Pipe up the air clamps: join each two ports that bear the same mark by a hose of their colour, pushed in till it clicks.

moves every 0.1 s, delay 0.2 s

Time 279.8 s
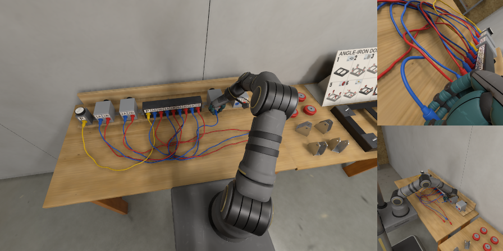C555 R532657386498599511401500484008t512528604i519549605m505548605e549570322 E491555

hold
R500500501t502521492i499490496m499490495
R499499502501500500500m499489495
R499499504502499500500t503522492e496501502
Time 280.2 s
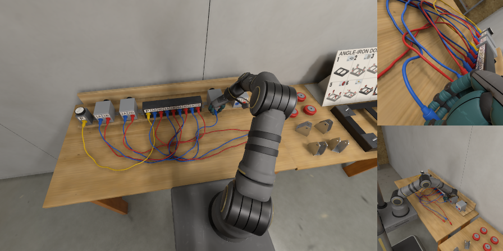C555 R532657386498599511401500485008t512528604i519549605m505548605e549570322 E491555

R498499507e493503504
R499500508e493505506
R498500509
R499500509
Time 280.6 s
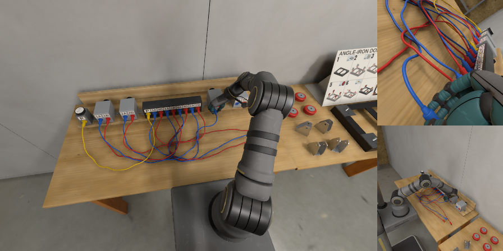C555 R531657388498599512401500484008t512528605i520549605m504548605e547571323 E491555

R498500511
R499500511
R499499509
hold
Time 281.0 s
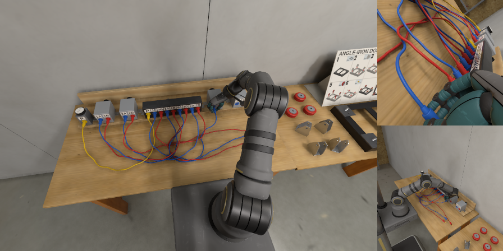C555 R531657391498599512401500483008t514528605i520549605m504548605e546573326 E491555

Rt499521492i497488496
hold
hold
hold
R500500501t499518493i498490496m501490496
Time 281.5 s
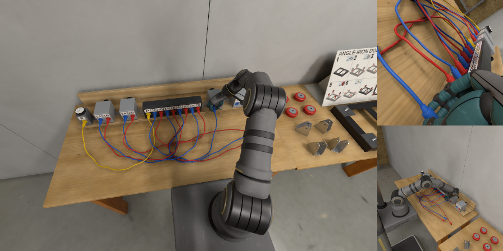C555 R530657392498599512401500483008t514528605i520549606m504548605e546574326 E491555

R501500498500499500500t499508498i499496499m500496499
R503502490500493499500t500499500i500501500m499500500
R506503483501487498500m499501500e496495498
R506503483501488498500t501499500i500502500m500502500e495495498
Rt501498500i500503500m500502499e496497499
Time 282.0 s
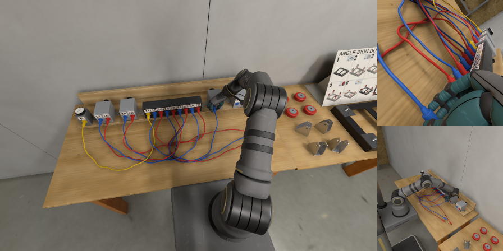C555 R531658390498599512402500479011t512526605i519550606m504549606e546573325 E491555

R502500497500498500500t501497500i500504500m500504499
hold
Rt500499500
R500499500500499500500t499505500i501496500m501497500
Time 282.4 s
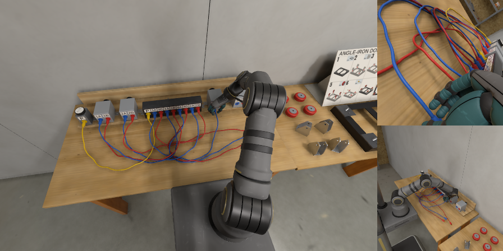C555 R532658387498599513404502471017t514524605i519554606m504553605e545572325 E491555

R501500500500493499500t499507500i501494500m501496500
R501500499501486498500t499507499i500494499m501496500
R501500499501481497500t500507499i500494499m501495500e489509508
R501500499501480497500t500505500i500494500m500495500
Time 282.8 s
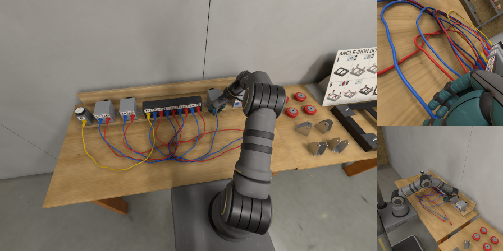C555 R532658387498599513407503465008t513529605i520549606m505550605e544573326 E491555

R500500500500485498500t500499500m500495500e486509507
Ri499493499m500495500
Ri499492498m500495500
Rt500505499i499496499m500499499
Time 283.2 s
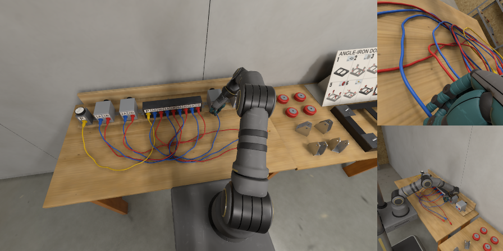C555 R532658387498599513415505448004t513528605i521546606m505545606e541576328 E491555

Rt501520493i497491496m499494495
R501500502t503533484i495484492m498487491
R500499503t505540476i493479489m498483489
R499499505
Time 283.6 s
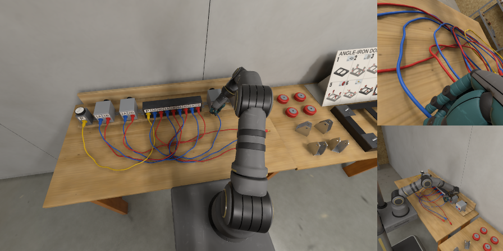C555 R533658387498599513415505447002t513530605i521545606m505544605e540576328 E491555

R498499507
R498499509m498482489
R498499512
R497499514
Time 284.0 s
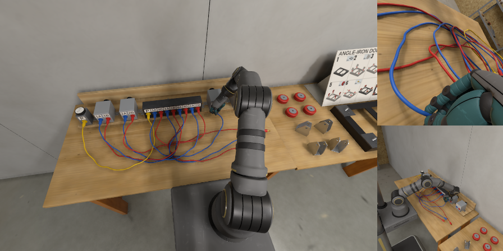C555 R532658388498599512415505447000t514532604i521543606m505544605e540578329 E491555

R497500516
R497501516e495511504
Rt504536477
R498500511502501500500m498479487
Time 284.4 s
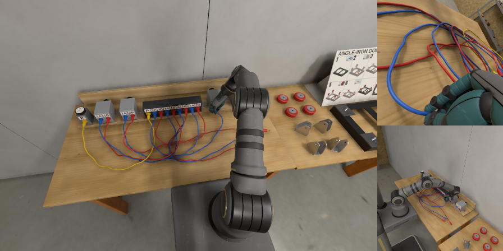C555 R532658390498599512415505447000t515534604i521544606m506546606e540581331 E491555

hold
hold
R499500503501500500500t503535478
R500500497500500500500t501525486i495486493m498486491
R499500496t499505497i498501498m499499497
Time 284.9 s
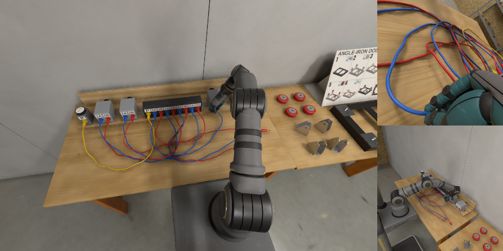C554 R532658391498599512415505447000t515535604i522544606m506547606e539581332 E491555

R498500496t498490500i499512500m499509499
R497498497t499488501i500511500m499511500
R498495497t498487501i500511500m499510501
R500488498t499493500i500504499m500504500
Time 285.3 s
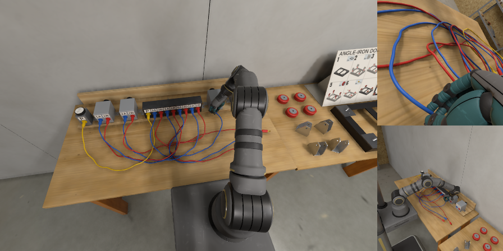C555 R532658388498599512415505447009t514530604i520551605m505551604e538578329 E491555

R503482497500501500500t500498500i500500499
R509478494500508500500t500501500i500499500
R516477490499517501500
R525481487499525501500
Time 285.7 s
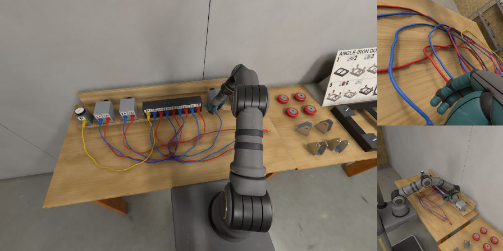C555 R532654387498599512415505448024t513521604i520557605m505557605e538574327 E491555

R532486487499530501500
R536491487500533501500
R538494488500534501500
R538496488500534501500
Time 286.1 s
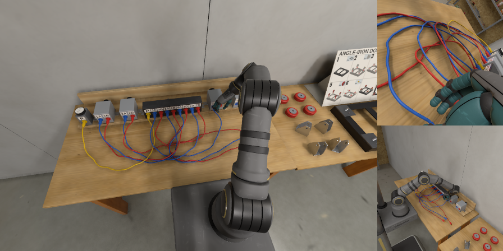C555 R540648383501599512403504475023t512522604i520557605m506557605e541565320 E491555

R538498488500533501500
R537499488500533501500
R537499488500533501500
R538500488500534501500
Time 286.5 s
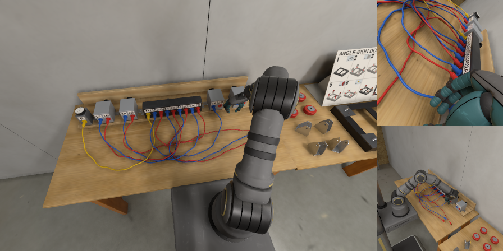C555 R553646379504599511401502516023t512522604i520557605m506557605e545559314 E491555

R538502488501534501500
R538503488501534501500
R537504488501533501500e508492486
R537505488500533501500
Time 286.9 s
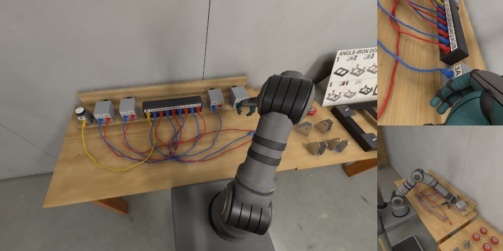C555 R567647375507599509416501554023t512522604i520557605m506557605e547555309 E491555

R536507488500533501500
R536508488501533500500
R536511489501533500500
R533515490501533500500
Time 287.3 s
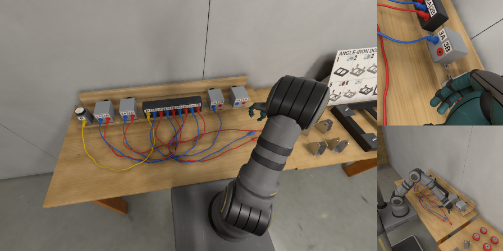C555 R579649371508599507443499582023t512522604i520557605m506557605e549553305 E491555

R530521491501533500500
R523526493501531500500
R515528495501526500500
R507521498500517499500
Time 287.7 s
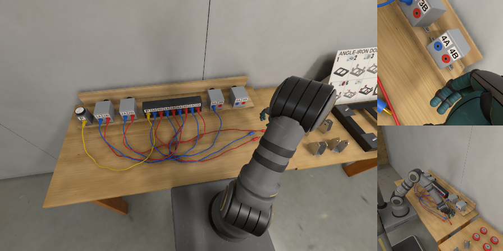C555 R590653367510599505475498597023t512522604i520557605m506557605e550553305 E491555

hold
hold
hold
hold
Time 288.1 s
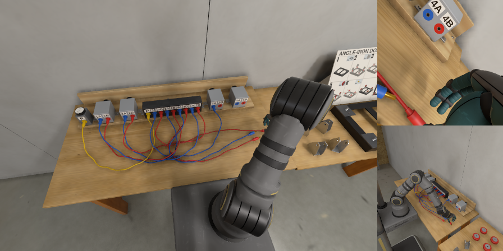C555 R594661366511599502499498600023t512522604i520557605m506557605e551555307 E491555

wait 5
R499503501500502500500
R497508501500503500500
R496514501500504501500
R497518500
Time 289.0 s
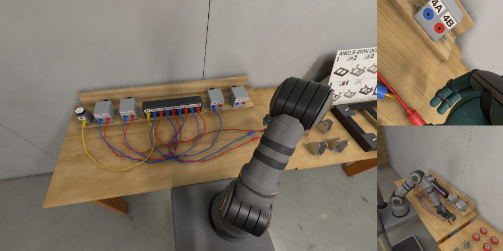C555 R593661366512599502500498600023t512522604i520557605m506557605e551555308 E491555

R499517500500502500500
R500514500
hold
hold
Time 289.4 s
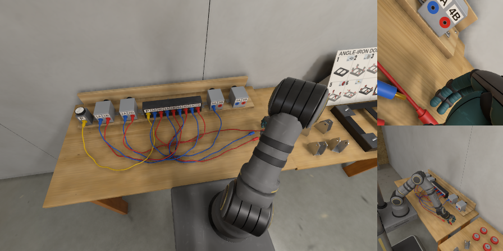C555 R592667366511599502503498600023t512522604i520557605m506557605e552558311 E491555

R500502500
hold
Rt501500500
Rt501502500i500498500m500498500
R500501501t501505500i500495500m500496500
R500500501500499500500
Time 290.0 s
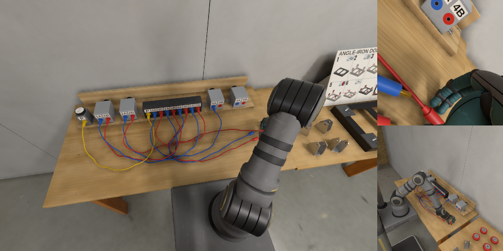C555 R593668366511599502504498600022t512522604i520557605m506557605e553559311 E491555

Ri500495500m500496500
Rt500505500i500495500m500496500
R500500500501499500500t500505500i500495500m500496500
R500499500500498500500t500501500i500494500m500496500
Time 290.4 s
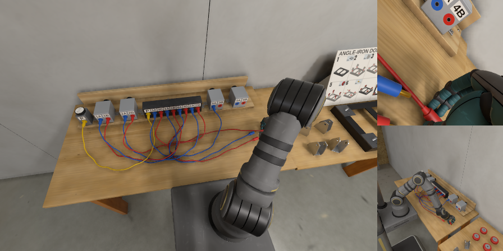C555 R592668366511599502503498600013t513526605i520551606m506552605e553559311 E491555

R499489500500495500500t501504499i499498499m500499500
R498477501500490500500t501510497i499496498m500497498
R494466503500481500500t502517494i498494497m499495497
R489462504500473500500t502517494i499492497m499494497
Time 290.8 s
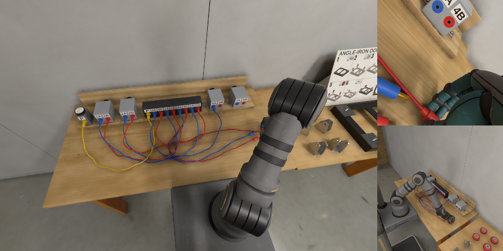C555 R592666366511599503499497600011t513526605i520549606m506550605e553558310 E491555

R481464507499468500500i498491497m499493497
R474469509499467500500
R467478511499467500500
R464485513499467500500
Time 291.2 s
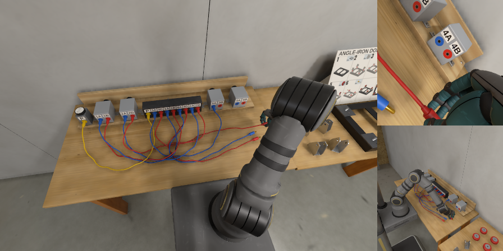C555 R586653369510599506464498593009t513528604i520550606m505550605e550553305 E491555

R461491514499467500500
R460494515499467500500
R459497515500467500500
R459499516500466500500
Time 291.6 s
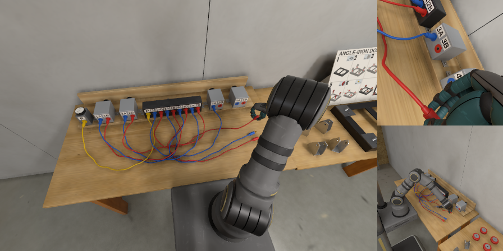C555 R575648372508599508434499575009t513528604i519550606m505550605e549553306 E491555

R460501516500467500500
R460501516499467500500
R460503515500467500500
R461505515500467500500
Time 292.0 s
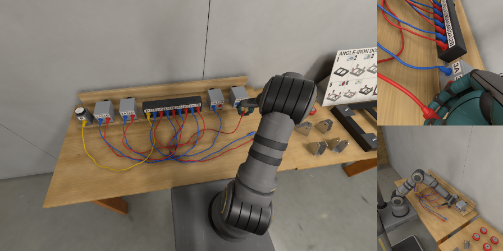C555 R559648378504599511408499539009t513528604i519550606m505550605e546558313 E491555

R462509516500467500500
R465514517500468500500t501516494
R472519517500475500500
R480522515500483500500
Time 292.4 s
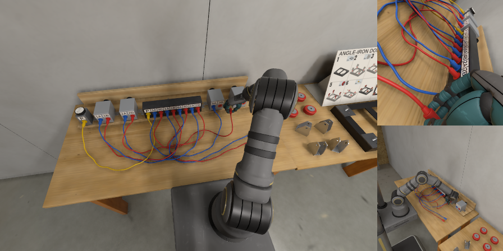C555 R546651384500599511400500500009t512528604i519550606m505550605e544565320 E491555

R490517510
R496509505
hold
hold
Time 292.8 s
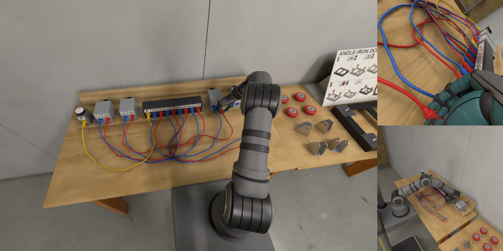C555 R541657388498599511401500485008t512529604i519549606m505550605e543573325 E491555

R500500500500500500500
hold
Rt502518493i499489496m500492496
R500499502500502500500t502520493m500491496
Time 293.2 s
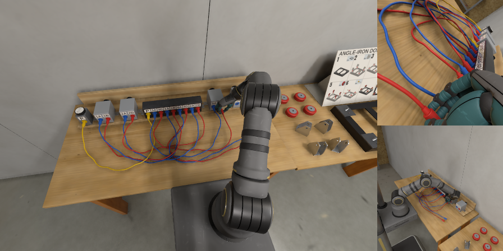C555 R541657388498599511401500485008t512529604i519549606m505550605e543573326 E491555

R500499504500503500500t502520492
R500499506
R499500507
R499500508
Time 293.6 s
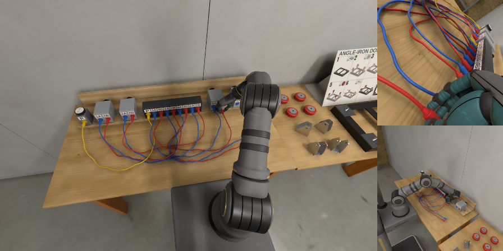C555 R541657389498599511401500487008t511529604i520549605m505550605e543573326 E491555

R499499508
R499499510
R498499511
R498500510
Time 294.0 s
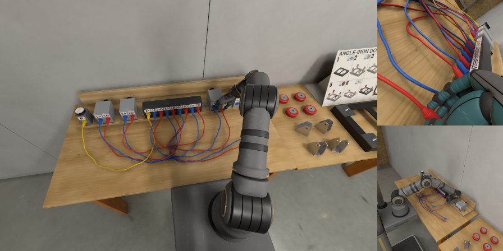C555 R540657392498599511401500487008t512529604i521549605m506550605e543576327 E491555

hold
Ri497488495
hold
hold
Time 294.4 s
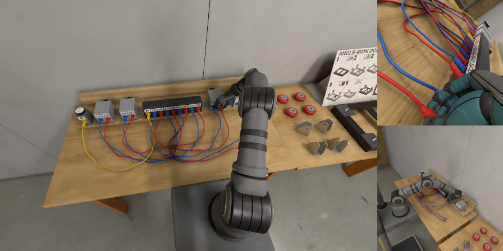C555 R540657394498599510401500487008t514529604i521549606m506550605e543578328 E491555

R500500501t500513495i498492497m499494497
R500500498500499500500t500503499i500498499m500498499
R502501490501492499500t500499500i500501500m500501500
R505503483501486498500t500499500i500502500m500502500e503494497
R505503483501487499500t501499500i500502500m500502500
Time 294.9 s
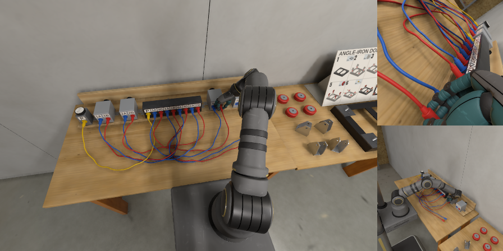C555 R540657393498599511401500485011t513527604i521550606m505550605e543577328 E491555

Rt501498500i500503500m500503500
R501500497500497500500i500503500m500503500
Rt500498500i500503500m500502500
Rt499499500
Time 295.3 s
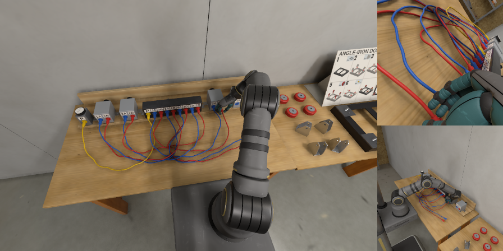C555 R541658388498599512403501474015t514525604i521552606m505553605e544576327 E491555

Ri499501500
hold
R500499500500496499500t500505500i499494500m500496501
R500499500501489499500t500505500
R501499500502482498500t500505500i500494500m500495500
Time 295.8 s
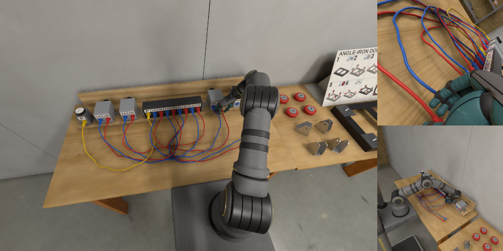C555 R541658388498599511404502472016t513525604i520554606m505554605e544576327 E491555

R501500500502478498500t500504500i500494500m500494500
R500500500502480498500t500504500i500494500m500494500
Rt500504500i500492499m500494500
R500500500501494499500t499500500i500491498m500499499
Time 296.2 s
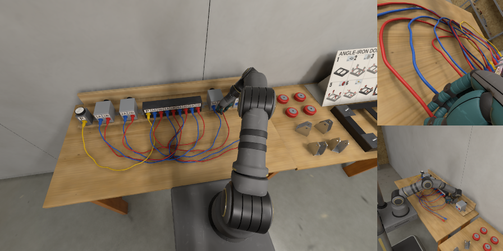C555 R541658388498599513411504454005t513530605i520548606m505548606e543578328 E491555

R501500500500499500500t500509497i498492497m499495497
Rt502525489i495486494m499488493
R501500501500501500500t504537479i493480490m498483490
R500500502t506540476i494478489m497482489
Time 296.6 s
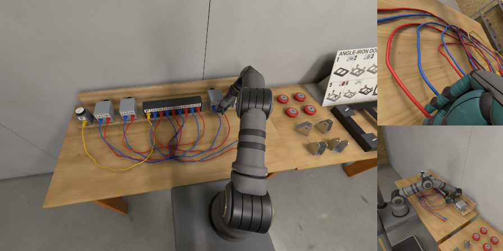C555 R541658388498599514415505447002t513530605i520545606m506544605e543580329 E491555

R499500504t506539476
R499500506
R498500508
R498500511
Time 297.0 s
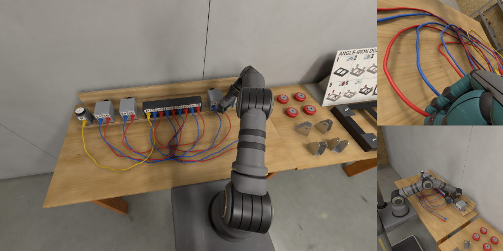C555 R541658389498599513415505448000t513532605i520543606m506544605e543580330 E491555

R497500513
R497500515i493479489m497481488
R497500516
R497501515
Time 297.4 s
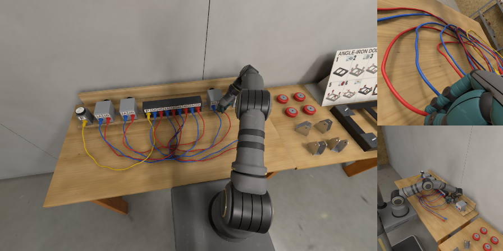C555 R541657391498599513415505447000t514533604i521544606m506545605e543583332 E491555

R498501514
hold
hold
hold
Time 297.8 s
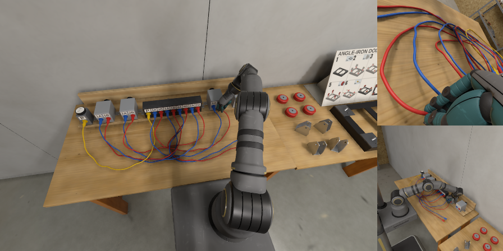C554 R541657392498599512415505447000t515534604i522544606m506546606e543585333 E491555

R499500503501500500500t503533480i493481490m497481489
R499500497500500500500t500517492i496493496m498492495
R498500496t498496499i499508499m499506499
R497499497t498488500i500513500m500511500
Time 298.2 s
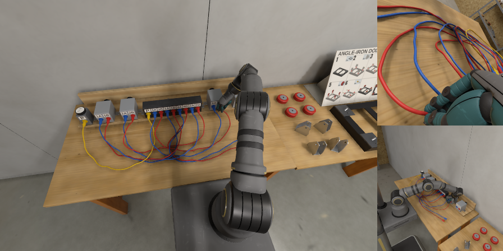C555 R541657391498599513415505447000t515534604i521545606m506546605e542583331 E491555

R497497497t498487501i499511499m500512501
R498494498t498488500i499507499m500507500
R500489498t499496500i500501499m500502500
R502483497500502500500t500501500i500499500
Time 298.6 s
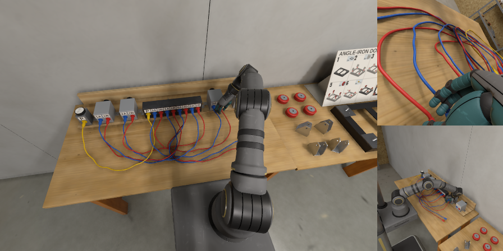C555 R540657389498599512415505447021t513523604i520557605m505556605e542581330 E491555

R506479493500509500500
R511478489499517501500
R518483485499526501500
R523488483499531501500
